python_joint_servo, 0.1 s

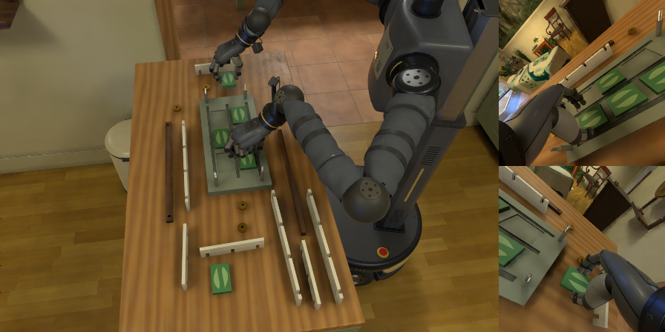R joints 100 27 -107 100 -119 59 -111, 584 -36 44, 0 0 -100, 96 27 0, 40, tips 15 19 124, 24 74 125, 6 74 125, -10 43 56, -22 42 51. L joints 75 71 -76 131 51 -84 76, 475 291 61, 0 0 -100, -96 -28 0, 48, tips 15 -15 124, 24 -78 125, 6 -78 125, -10 -40 66, -22 -39 60. Torso joints 645. Base. Camera 365 1006 930, 9 -61 -79, -99 -14 0
right.servo_j([1.738, 0.470, -1.864, 1.741, -2.075, 1.021, -1.932])
right.gripper.move(0.040)
right.move_thumb(0.015, 0.019, 0.124)
right.move_index(0.024, 0.074, 0.125)
right.move_middle(0.006, 0.074, 0.125)
right.move_ring(-0.010, 0.043, 0.056)
right.move_little(-0.022, 0.042, 0.051)
left.servo_j([1.315, 1.238, -1.318, 2.280, 0.885, -1.466, 1.328])
left.gripper.move(0.048)
left.move_thumb(0.015, -0.015, 0.124)
left.move_index(0.024, -0.078, 0.125)
left.move_middle(0.006, -0.078, 0.125)
left.move_ring(-0.010, -0.040, 0.066)
left.move_little(-0.022, -0.039, 0.060)
torso.move(0.645)
base.move(0.000, 0.000, 0.000)

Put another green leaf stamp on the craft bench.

right.servo_j([1.705, 0.462, -1.878, 1.735, -2.117, 1.005, -1.908])
right.gripper.move(0.025)
right.move_thumb(0.017, 0.042, 0.119)
right.move_index(0.023, 0.062, 0.123)
right.move_middle(0.006, 0.063, 0.122)
right.move_ring(-0.010, 0.042, 0.056)
right.move_little(-0.021, 0.041, 0.051)
left.servo_j([1.259, 1.243, -1.346, 2.295, 0.804, -1.428, 1.368])
left.move_index(0.023, -0.078, 0.125)
left.move_little(-0.021, -0.039, 0.059)
